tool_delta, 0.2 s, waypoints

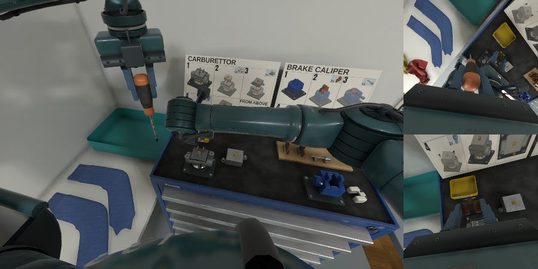R -9 366 388, 14 78 61, 98 0 -22, 41. L -129 200 342, -1 100 2, 96 1 27, 29. Base. Head 15 44. Camera 474, 0 70 72, 100 0 0

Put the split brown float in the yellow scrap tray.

R527487549505501494495 L500500500500500500471 B500500500
